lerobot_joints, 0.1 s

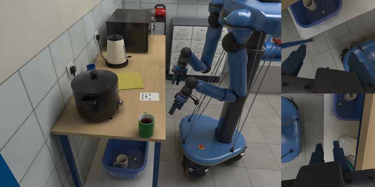R joints -44 -1 135 0 -114 -60, 339 34 598, 24 24 -94, 93 21 29, 24. L joints 6 -25 139 0 -94 -41, 340 242 518, 34 3 -94, -54 -81 -22, 94. Torso joints 514. Camera 464 1298 1379, 8 -81 -57, -100 -10 0
{"right_j1.pos": -43.8, "right_j2.pos": -1.2, "right_j3.pos": 135.1, "right_j4.pos": 0.1, "right_j5.pos": -114.0, "right_j6.pos": -60.2, "right_grip.pos": 26, "left_j1.pos": 6.1, "left_j2.pos": -25.2, "left_j3.pos": 138.9, "left_j4.pos": 0.4, "left_j5.pos": -93.7, "left_j6.pos": -41.3, "left_grip.pos": 100, "t1.pos": 514.2}

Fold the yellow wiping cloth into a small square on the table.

{"right_j1.pos": -43.8, "right_j2.pos": -1.9, "right_j3.pos": 134.5, "right_j4.pos": 0.1, "right_j5.pos": -112.7, "right_j6.pos": -60.2, "right_grip.pos": 26, "left_j1.pos": 6.1, "left_j2.pos": -25.5, "left_j3.pos": 138.1, "left_j4.pos": 0.4, "left_j5.pos": -92.6, "left_j6.pos": -41.3, "left_grip.pos": 100, "t1.pos": 539.5}
